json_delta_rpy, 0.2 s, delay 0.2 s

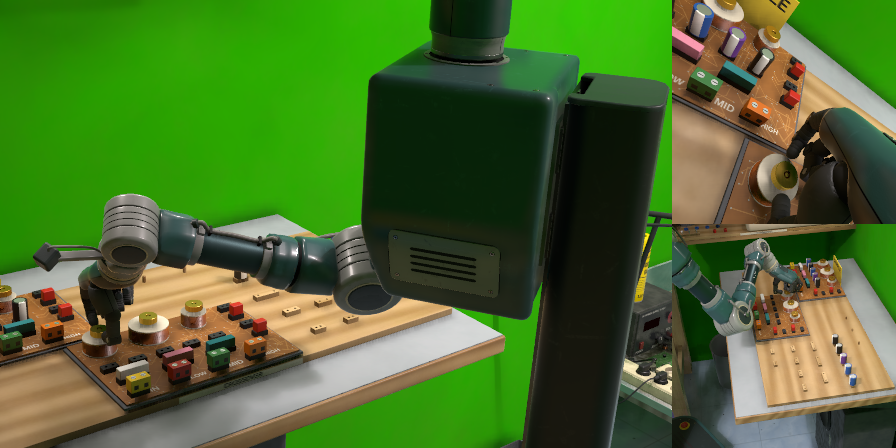R 562 -136 43, 0 0 -100, 76 -65 0, 21, tips 13 22 107, 17 72 108, 7 44 67, -10 40 58, -22 42 53. Base. Camera -150 931 705, 31 -88 -36, -94 -35 4

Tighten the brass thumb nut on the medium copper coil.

{"arm": {"position": {"x": 0.2, "y": 0.7, "z": -0.8}, "rotation": {"roll": 0.0, "pitch": -0.1, "yaw": 6.8}, "grip": 0.23, "thumb": {"thumb_x": 1.1, "thumb_y": 0.2, "thumb_z": 0.3}, "index": {"index_x": -0.4, "index_y": -1.2, "index_z": -0.5}, "middle": {"middle_x": 0.0, "middle_y": 0.1, "middle_z": 1.0}, "ring": {"ring_x": 0.0, "ring_y": -0.2, "ring_z": 1.5}}, "base": {"forward": 0.0, "left": 0.1, "turn_left": 0.0}}
